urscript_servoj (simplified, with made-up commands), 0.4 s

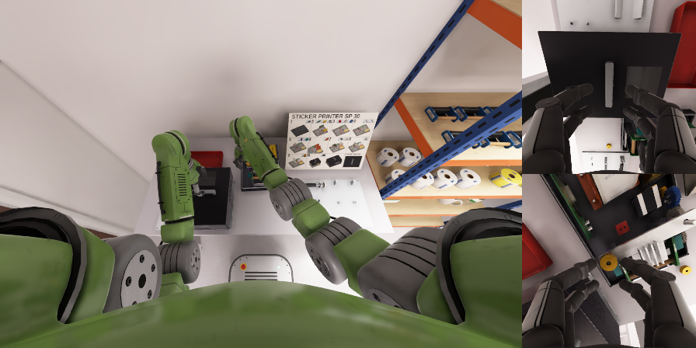R joints -29 26 29 43 139 120 -79, 551 68 115, 0 0 -100, -38 -93 0, 33, tips 18 -24 147, 18 25 147, -18 23 146, -18 -24 146. L joints 10 -38 82 69 120 148 -70, 413 255 188, 0 0 -100, 100 0 0, 46, tips 18 31 147, 18 -31 146, -18 -31 147, -18 31 146. Torso joints 848. Base. Head 0 60. Camera 100 2 827, 50 0 -87, 0 -100 0
right: servoj([-0.5141, 0.4551, 0.4998, 0.7419, 2.4273, 2.0954, -1.3819])
right: rq_move(188)
right: set_thumb([0.018, -0.024, 0.147])
right: set_index([0.018, 0.025, 0.147])
right: set_middle([-0.018, 0.023, 0.146])
right: set_ring([-0.018, -0.024, 0.146])
left: servoj([0.1696, -0.6559, 1.4255, 1.2013, 2.0872, 2.5898, -1.2220])
left: rq_move(163)
left: set_thumb([0.018, 0.031, 0.147])
left: set_index([0.018, -0.031, 0.146])
left: set_middle([-0.018, -0.031, 0.147])
left: set_ring([-0.018, 0.031, 0.146])
set_torso([0.848])
set_base([0.000, 0.000, 0.0000])
set_head([0.0016, 1.0478])

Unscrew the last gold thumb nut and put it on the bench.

right: servoj([-0.5188, 0.5008, 0.4398, 0.7515, 2.4322, 2.0893, -1.0525])
right: rq_move(190)
right: set_middle([-0.018, 0.024, 0.146])
left: rq_move(161)
left: set_index([0.018, -0.032, 0.146])
left: set_middle([-0.018, -0.032, 0.146])
